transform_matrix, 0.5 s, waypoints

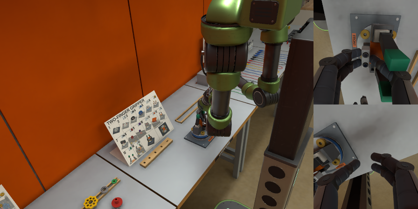R 361 -320 952, 0 0 -100, -35 -94 0, 20, tips 0 -19 146, 12 18 146, -12 18 147. L 370 -176 942, -1 -3 -100, 100 -6 -1, 12, tips 0 14 146, 12 -15 146, -12 -14 147. Base. Camera -219 866 1883, 57 -61 -56, -77 -63 -10
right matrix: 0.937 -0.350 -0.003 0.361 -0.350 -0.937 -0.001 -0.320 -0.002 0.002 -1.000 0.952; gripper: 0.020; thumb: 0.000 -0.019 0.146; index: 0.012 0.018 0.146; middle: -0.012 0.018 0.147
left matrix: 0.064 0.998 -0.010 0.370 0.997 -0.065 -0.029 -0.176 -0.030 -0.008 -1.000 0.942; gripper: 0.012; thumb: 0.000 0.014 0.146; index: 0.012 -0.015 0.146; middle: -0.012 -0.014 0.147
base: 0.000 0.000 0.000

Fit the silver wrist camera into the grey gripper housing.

right matrix: 0.937 -0.350 -0.003 0.361 -0.350 -0.937 -0.001 -0.320 -0.003 0.002 -1.000 0.952; thumb: 0.000 -0.020 0.145; middle: -0.012 0.018 0.146
left matrix: 0.064 0.998 -0.009 0.370 0.997 -0.064 -0.030 -0.177 -0.030 -0.007 -1.000 0.932; gripper: 0.000; thumb: 0.000 0.007 0.143; index: 0.012 -0.011 0.145; middle: -0.012 -0.006 0.144
